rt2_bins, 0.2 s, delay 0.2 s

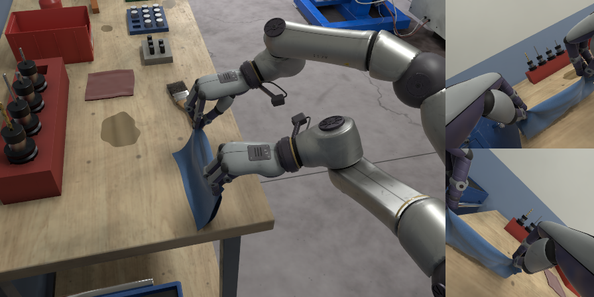R 667 -448 1002, 42 12 -90, 80 41 43, 0, tips 17 45 137, 23 57 139, 6 54 137, -12 52 134. L 586 -282 1003, 49 -3 -87, -84 -30 -46, 0, tips 17 -43 138, 23 -57 139, 5 -55 138, -12 -53 134. Camera 475 243 1607, 14 -71 -69, -98 -20 1

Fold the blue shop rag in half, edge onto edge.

0 113 120 113 128 131 128 255 128 128 128 128 128 128 128 128 128 128 128 128 112 120 114 127 130 128 255 128 128 128 128 128 128 128 128 128 128 128 128
